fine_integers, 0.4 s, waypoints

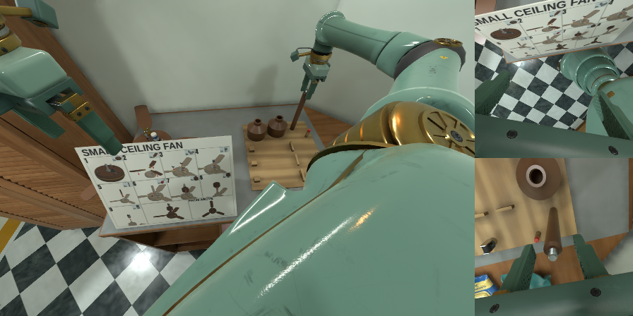R 323 -687 1016, 0 0 -100, 75 -67 0, 51. L 404 -4 1208, 0 0 -100, -89 -46 0, 110. Base. Head -46 54. Camera 107 -53 1393, 40 -42 -81, -72 -70 0
32328,-68668,101610,28671,12819,-77,5053,40399,-387,120802,-26790,16392,-7,11000,0,0,0,-8002,9503

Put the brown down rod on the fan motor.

32271,-68712,98132,28640,12817,-34,5053,40418,-366,120794,-26792,16392,-2,11000,-11,-11,-1,-7993,9500
